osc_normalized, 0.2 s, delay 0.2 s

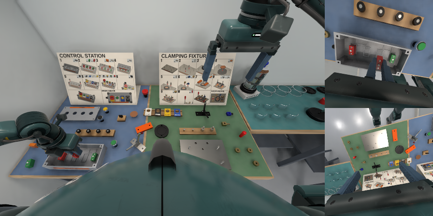R 377 -177 1241, 0 0 -100, 0 100 0, 110. L 282 355 938, 0 0 -100, -3 -100 0, 15. Base. Head 0 50. Camera 106 0 1430, 64 0 -77, 0 -100 0

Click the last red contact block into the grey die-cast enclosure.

[0.000, 0.000, 0.000, 0.000, 0.000, 0.000, -1.00, -0.001, -0.004, -0.115, 0.000, 0.000, 0.000, 1.00, 0.000, 0.000, 0.000, 0.000, 0.000]
